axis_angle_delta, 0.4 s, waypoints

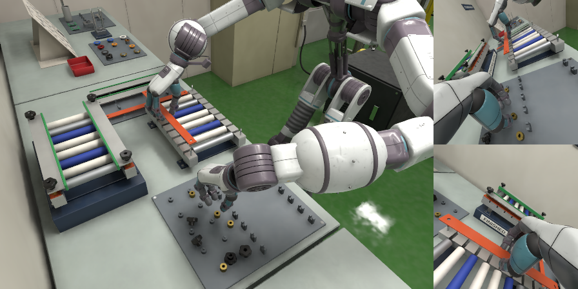R 726 -43 125, 2 0 -100, 100 3 2, 20, tips 22 38 153, 33 78 154, 8 78 154. L 755 336 65, -1 0 -100, -31 95 0, 22, tips 21 -37 153, 34 -79 154, 9 -79 154. Base. Camera 1034 774 723, -40 -64 -66, -85 53 0

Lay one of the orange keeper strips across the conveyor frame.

right position: 0.1 0.2 -1.3; rotation: -0.58 -0.14 -0.80 0.8; gripper: 0.5; thumb: 0.3 2.8 -1.0; index: -0.2 -1.4 -0.5; middle: 0.0 -1.4 -0.6
left position: 0.0 -0.1 -1.5; rotation: 0.74 -0.67 -0.01 0.3; gripper: 2.2; thumb: 0.0 0.0 0.0; index: 0.0 0.0 0.0; middle: 0.0 0.0 0.0
base: 0.0 0.0 0.0
